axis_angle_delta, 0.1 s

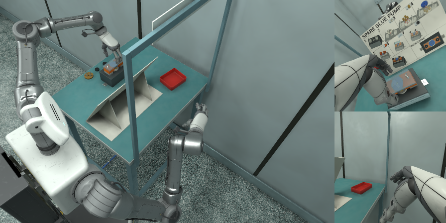R 645 -168 164, 34 63 -70, 89 2 45, 104, tips 9 -10 133, 25 112 135, 7 113 135, -11 113 131. L 629 418 146, 0 0 -100, -22 97 0, 67, tips 12 -9 134, 26 -92 136, 7 -92 136, -11 -44 70. Base. Camera -19 -591 1220, 45 39 -80, 70 -71 5

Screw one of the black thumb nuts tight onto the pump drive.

right position: -0.1 0.0 0.0; thumb: 0.0 0.0 0.0; index: 0.0 0.0 0.0; ring: 0.0 0.0 0.0
left position: 0.3 2.5 0.7; rotation: 0.00 0.00 1.00 18.4; gripper: 6.7; thumb: 0.0 0.0 0.0; index: 0.0 0.0 0.0; middle: 0.0 0.0 0.0; ring: 0.0 0.0 0.1
